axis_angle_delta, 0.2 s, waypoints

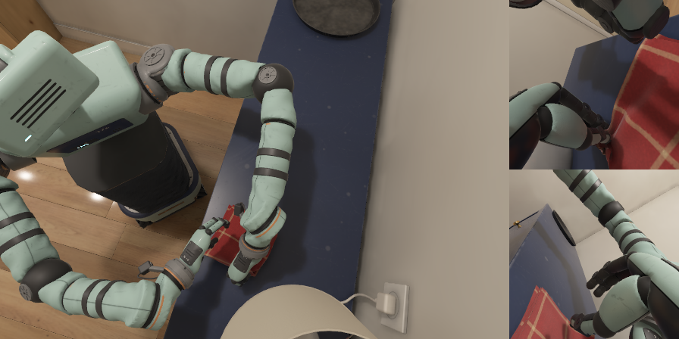R 552 168 880, -7 59 -80, -44 70 56, 34, tips 13 16 104, 18 63 105, 3 63 105. L 662 177 822, 27 7 -96, -39 92 -5, 0, tips 13 -33 105, 19 -42 106, 4 -37 104. Camera 645 183 1525, -27 20 -94, 50 87 4

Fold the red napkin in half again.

right position: -2.4 4.2 0.0; rotation: -0.96 -0.18 -0.22 6.7; gripper: 3.5; thumb: 0.0 -0.1 0.0; index: 0.0 0.0 0.0; middle: 0.0 0.0 0.0
left position: 0.0 0.0 0.0; thumb: 0.6 -4.3 -3.0; index: -0.5 3.0 -1.9; middle: 0.1 1.2 -0.8
